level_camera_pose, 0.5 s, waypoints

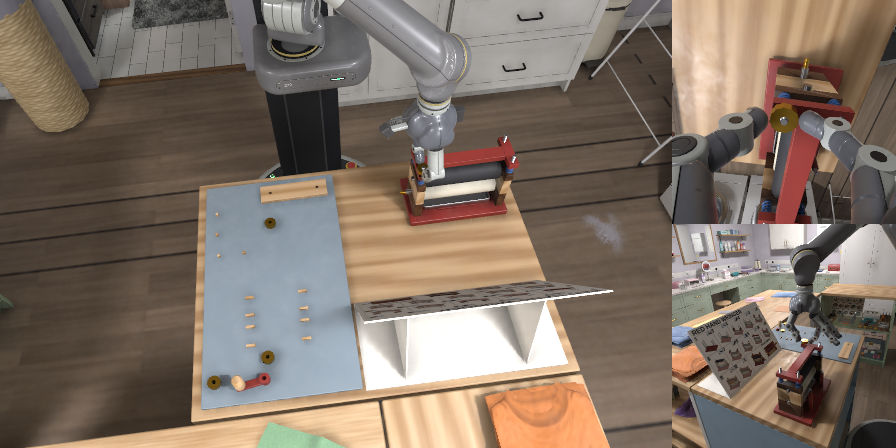R 154 855 700, 1 100 0, -22 0 97, 28, tips 0 -27 175, 30 124 158, 0 24 178, -30 125 157. Base. Camera 1055, -3 84 54, 100 4 0
R539714425501600500478500597028t500500500i500500500m500500500r500500500 B500500500

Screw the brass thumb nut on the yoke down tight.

R539714425501600500478500597005t500523491i500492506m500464484r500491507
